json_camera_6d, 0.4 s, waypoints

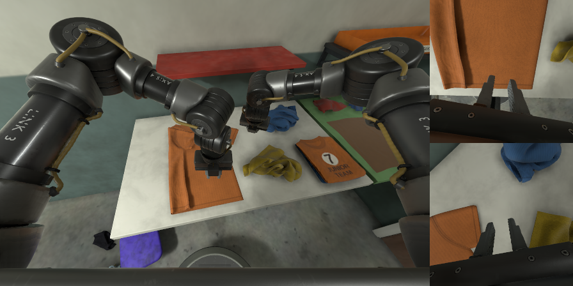R 175 -65 710, 16 24 96, 94 25 -22, 26. L -5 112 542, 0 62 78, 100 -1 0, 26. Base. Head 0 49. Camera 1393, 0 -66 -75
{"right": {"position": [0.175, -0.065, 0.710], "rotation": [0.297, -0.936, 0.187, 0.941, 0.254, -0.224], "gripper": 0.026}, "left": {"position": [-0.005, 0.112, 0.542], "rotation": [-0.006, -0.784, 0.621, 1.000, -0.005, 0.004], "gripper": 0.026}, "base": [0.000, 0.000, 0.000], "head": [-0.002, 0.850]}

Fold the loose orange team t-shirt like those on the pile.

{"right": {"position": [0.113, -0.093, 0.792], "rotation": [0.286, -0.940, 0.185, 0.945, 0.245, -0.216], "gripper": 0.026}, "left": {"position": [0.090, 0.175, 0.564], "rotation": [-0.203, -0.737, 0.645, 0.979, -0.153, 0.134], "gripper": 0.026}, "base": [0.000, 0.000, 0.000], "head": [-0.002, 0.850]}
